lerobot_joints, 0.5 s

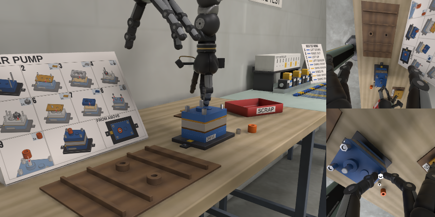R joints 98 7 -131 96 -49 4 -139, 477 -44 113, 0 0 -100, 73 -69 0, 9, tips 0 -14 145, 23 105 127, 0 13 144, -23 105 126. L joints 112 54 -112 127 -79 7 -19, 426 255 292, 0 0 -100, 100 0 0, 126, tips 0 76 145, 23 -103 129, 0 -74 147, -23 -103 129. Torso joints 925. Base. Camera -32 737 287, 65 -73 -21, -75 -66 -1
{"right_j1.pos": 97.7, "right_j2.pos": 7.2, "right_j3.pos": -131.1, "right_j4.pos": 96.4, "right_j5.pos": -49.3, "right_j6.pos": 3.5, "right_j7.pos": -139.0, "right_grip.pos": 7, "right_thumb_x.pos": 0.0, "right_thumb_y.pos": -14.2, "right_thumb_z.pos": 144.9, "right_index_x.pos": 23.0, "right_index_y.pos": 105.2, "right_index_z.pos": 126.7, "right_middle_x.pos": 0.0, "right_middle_y.pos": 12.6, "right_middle_z.pos": 144.2, "right_ring_x.pos": -23.0, "right_ring_y.pos": 105.5, "right_ring_z.pos": 126.4, "left_j1.pos": 112.0, "left_j2.pos": 53.6, "left_j3.pos": -112.5, "left_j4.pos": 126.9, "left_j5.pos": -78.6, "left_j6.pos": 7.3, "left_j7.pos": -18.8, "left_grip.pos": 100, "left_thumb_x.pos": 0.0, "left_thumb_y.pos": 75.5, "left_thumb_z.pos": 145.0, "left_index_x.pos": 23.0, "left_index_y.pos": -102.6, "left_index_z.pos": 128.8, "left_middle_x.pos": 0.0, "left_middle_y.pos": -74.1, "left_middle_z.pos": 146.5, "left_ring_x.pos": -23.0, "left_ring_y.pos": -102.7, "left_ring_z.pos": 129.1, "t1.pos": 924.7, "forward.pos": 0.0, "left.pos": 0.0, "turn_left.pos": 0.0}

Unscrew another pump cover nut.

{"right_j1.pos": 97.6, "right_j2.pos": 7.2, "right_j3.pos": -131.1, "right_j4.pos": 96.4, "right_j5.pos": -49.3, "right_j6.pos": 3.4, "right_j7.pos": -138.6, "right_grip.pos": 8, "right_thumb_x.pos": 0.0, "right_thumb_y.pos": -14.8, "right_thumb_z.pos": 144.8, "right_index_x.pos": 23.0, "right_index_y.pos": 105.7, "right_index_z.pos": 126.1, "right_middle_x.pos": 0.0, "right_middle_y.pos": 12.9, "right_middle_z.pos": 144.0, "right_ring_x.pos": -23.0, "right_ring_y.pos": 105.9, "right_ring_z.pos": 126.0, "left_j1.pos": 112.0, "left_j2.pos": 53.7, "left_j3.pos": -112.5, "left_j4.pos": 126.9, "left_j5.pos": -78.6, "left_j6.pos": 7.3, "left_j7.pos": -18.8, "left_grip.pos": 100, "left_thumb_x.pos": 0.0, "left_thumb_y.pos": 75.7, "left_thumb_z.pos": 144.9, "left_index_x.pos": 23.0, "left_index_y.pos": -102.7, "left_index_z.pos": 128.7, "left_middle_x.pos": 0.0, "left_middle_y.pos": -74.1, "left_middle_z.pos": 146.5, "left_ring_x.pos": -23.0, "left_ring_y.pos": -102.2, "left_ring_z.pos": 129.2, "t1.pos": 924.6, "forward.pos": 0.0, "left.pos": -0.1, "turn_left.pos": 0.0}
